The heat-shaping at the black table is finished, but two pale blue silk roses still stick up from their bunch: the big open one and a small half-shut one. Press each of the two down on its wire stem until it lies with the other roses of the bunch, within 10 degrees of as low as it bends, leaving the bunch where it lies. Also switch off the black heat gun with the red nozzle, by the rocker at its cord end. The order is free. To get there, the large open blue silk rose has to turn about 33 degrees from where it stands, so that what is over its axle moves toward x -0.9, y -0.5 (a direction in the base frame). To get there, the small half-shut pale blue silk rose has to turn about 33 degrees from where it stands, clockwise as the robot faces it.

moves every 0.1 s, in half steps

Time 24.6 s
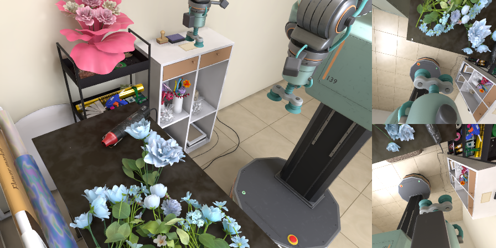C542 R518596457500600500437500578040e584503443 L562579360500600500437500577040e639510364

hold
R496506498498504500500
R488514496496510500500
R478526494494518500500 L500500500
R468536491490528500500
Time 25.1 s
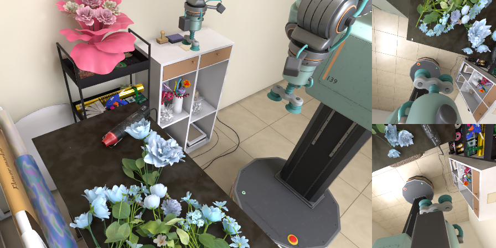C542 R515600456500600497446503584040e580504444 L562579360500600500437500577040e639510364

R464542489488532498500
R462544489488532500500
R462546487488532500500
R464544487488534500500
R462544487488534500500
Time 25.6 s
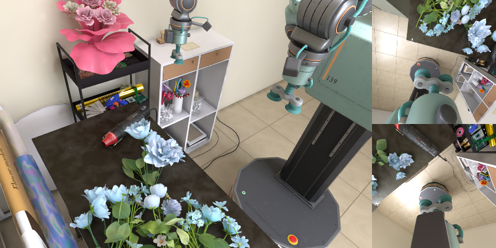C542 R505611453499599487471512595040e566509451 L562579360500600500437500577040e639510364

R462544487488532500500
R462546489488534500500
R462546489488534500500
R462544489488532500500
R464544489488532500500
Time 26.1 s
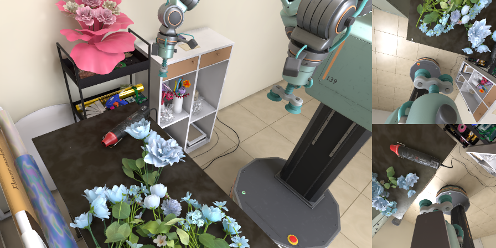C542 R494625449493597477505524597040e553518458 L562579360500600500437500577040e639510364

R464544487488534500500
R462544487488534502500
R462544489488534502500
R462544489488532500500
R464544489490532500500
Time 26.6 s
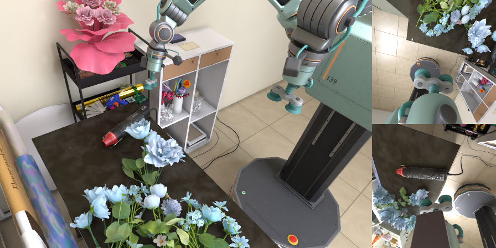C542 R483637446485594470535534587040e543528463 L562579360500600500437500577040e639510364

R466542489490532500500
R472534491490526500500
R480524492492518500500
R488514496496510502500
hold
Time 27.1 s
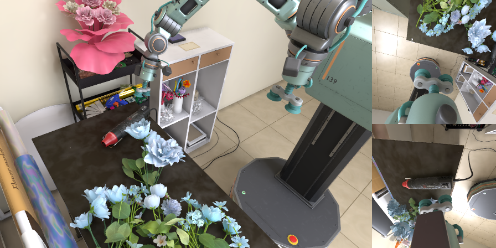C542 R477645444479592467550539577040e538536466 L562579360500600500437500577040e639510364

hold
R502498498500500500500
hold
R500504498
R496520492
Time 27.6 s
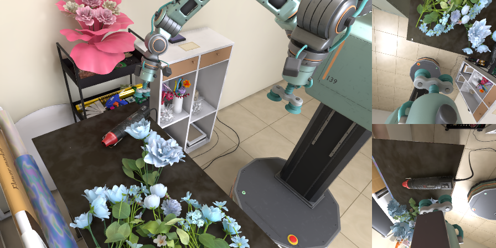C542 R477645443479592467550539577040e538536465 L562579360500600500437500577040e639510364

R492538486
R488550482
R488552480e482546480
R492542482e486540480
R494530486
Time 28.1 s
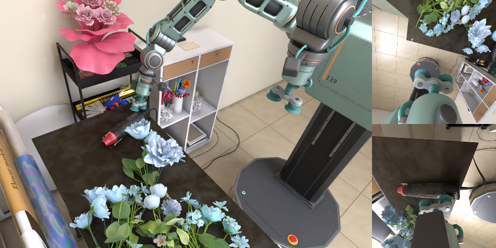C542 R474658438479592467550539577040e533546461 L562579360500600500437500577040e639510364

R494524490
R496522492
R498514496
R500506498
hold
hold
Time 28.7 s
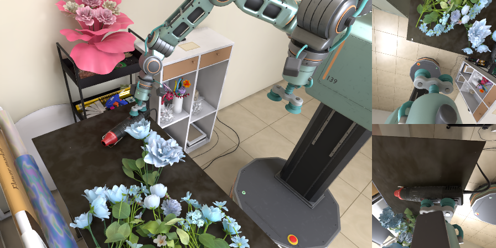C542 R473661437479592468550539577040e532551460 L562579360500600500437500577040e639510364

R504484506
R508464510
R516444498502500498500
R522432480506498496500
R523426456508496496500
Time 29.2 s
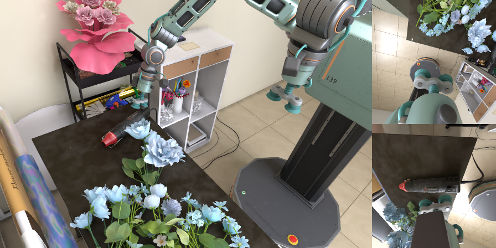C542 R476652437480593468550538578040e536541459 L562579361500600500437500577040e639510364

R523426440512496494500
R523428434512496494500
R523428434512494494500
R525430432512494492500
R525436428512494492500
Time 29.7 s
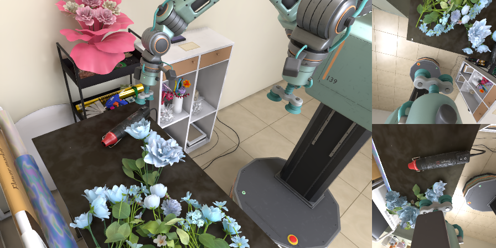C542 R482632421486596477548527583040e547528448 L562579360500600500437500577040e639510364

R527446420512494494500
R530460413514494494500
R532476409514496494500
R532490407512496494500
R532502405510494492500
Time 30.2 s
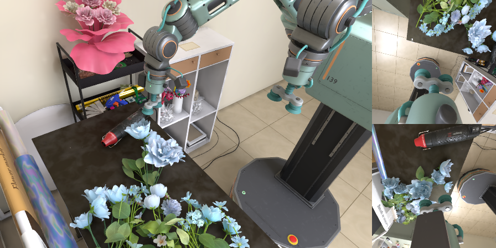C542 R491621395494599489545512588040e555529435 L562579360500600500437500577040e639510364

R530510407510494492500
R530512409510496494500
R528510415510496496500
R523506438508496498500
R515504460504498498500
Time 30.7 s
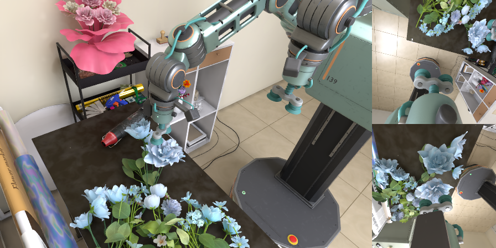C542 R498623372499600499542501591040e556540422 L562579360500600500437500577040e639510364

R508502480
hold
hold
hold
R504516508500498500500
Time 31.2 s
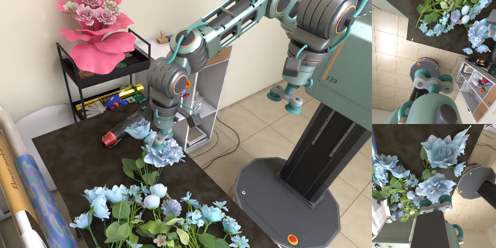C542 R499624369500600499542501591040e556542421 L562579360500600500437500577040e639510364

R506534514
R510544520
R512544526502500500500
R515540534
R517538538e508492498
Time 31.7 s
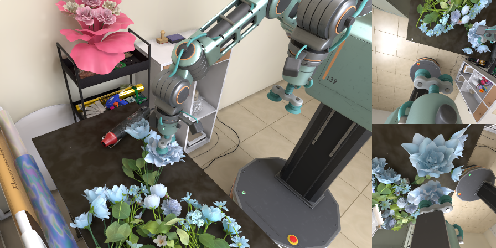C542 R502635376500600500541500591040e557542421 L562579360500600500437500577040e639510364

R517538536e508494496
R515542534
R515544532
R513546532
R510542526
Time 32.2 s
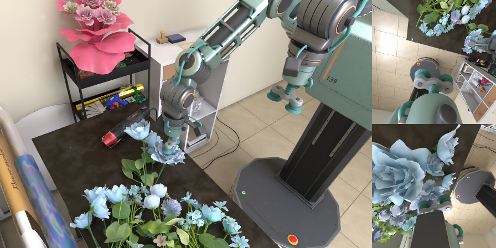C542 R506646385500600500541500591040e557542420 L562579360500600500437500577040e639510364

R508534518
R506520510
hold
hold
hold
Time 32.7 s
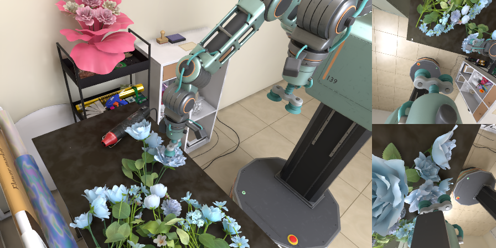C542 R508651388500600500541500591040e557543420 L562579360500600500437500577040e639510364

R500480500
R498458500500498500500
R496438500500492500500
R492426500500486500500
R486422498500478500500
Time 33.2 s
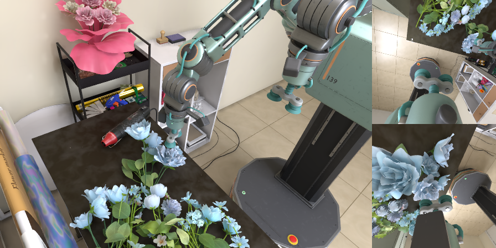C542 R507638388500600500535500594040e559536423 L562579360500600500437500577040e639510364

R480424498500470500500
R474432498500466500500
R468440497500466500500
R456456495500466500500
R444474495500466500500
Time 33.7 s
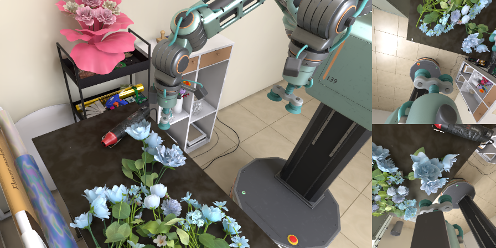C542 R499621387500600500505500600040e559532426 L562579360500600500437500577040e639510364

R436490495500468500500
R434500493500472500500
R448504495500478500500
R466504497500484500500
R484500498
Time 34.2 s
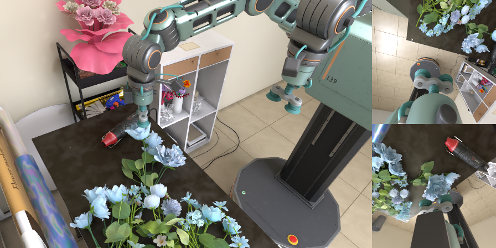C542 R484620385500600500481500598040e548545429 L562579360500600500437500577040e639510364

hold
R500500500
hold
R500504500
R500516504
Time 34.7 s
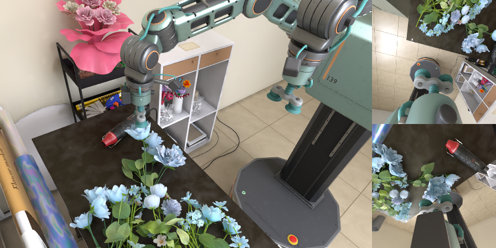C542 R483621385500600500481500598040e548546429 L562579360500600500437500577040e639510364

R498530510
R494542516
R494546522
R495544528
R493540532
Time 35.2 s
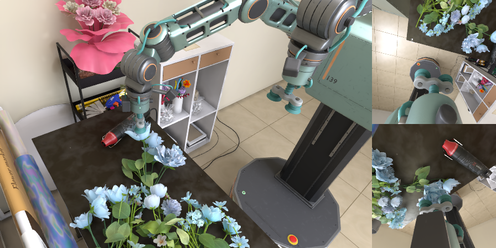C542 R482632391500600500481500598040e546549429 L562579360500600500437500577040e639510364

R493540532
R495540530
R495542528
R494544526
R496546524
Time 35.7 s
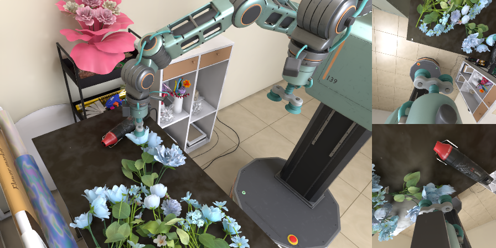C542 R480643399500600500481500598040e544553430 L562579360500600500437500577040e639510364

R496546522
R496542518
R496534514
R498522508
hold
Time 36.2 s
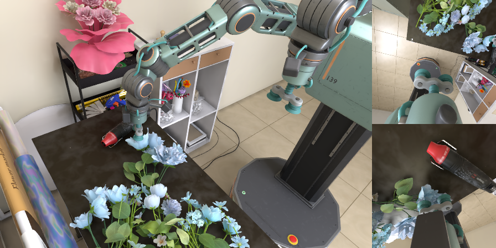C542 R479653403500600500481500598040e541558431 L562579360500600500437500577040e639510364

hold
R502498500
hold
hold
R500486500
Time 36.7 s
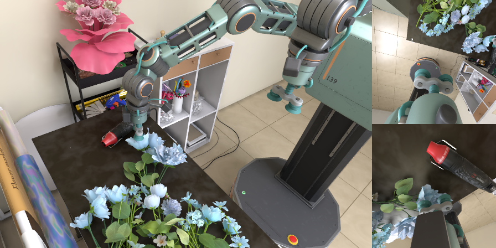C542 R479653403500600500481500598040e541558431 L562579360500600500437500577040e639510364

R500468500e508484496
R502450506
R502438512
R505430528
R505428544
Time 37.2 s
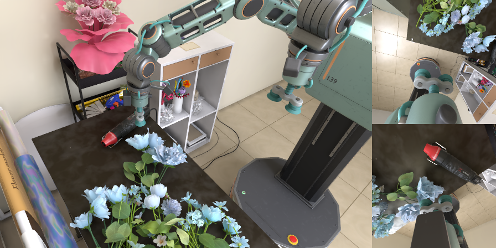C542 R480637408500600500481500598040e545548432 L562579360500600500437500577040e639510364

R505428554
R505428556
R505430554
R505436550
R505450538
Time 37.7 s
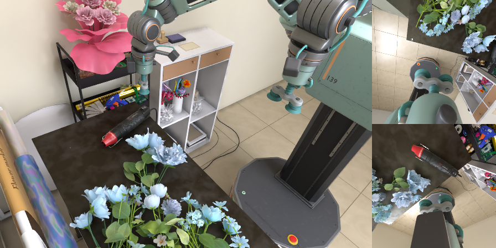C542 R481618422500600499481500598040e550532439 L562579360500600500437500577040e639510364

R502466526
R500484514
R500494504
hold
hold
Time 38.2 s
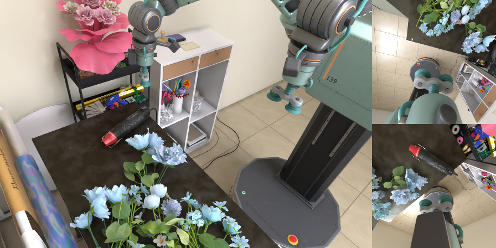C542 R481615424500600500481500598040e551529441 L562579360500600500437500577040e639510364

hold
hold
hold
hold
hold
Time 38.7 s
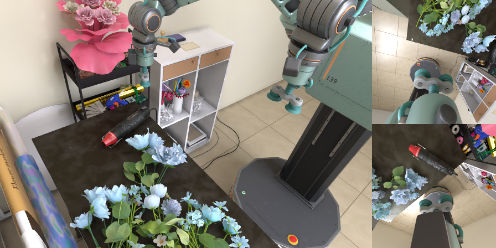C542 R481615424500600500481500598040e551529441 L562579360500600500437500577040e639510364

done
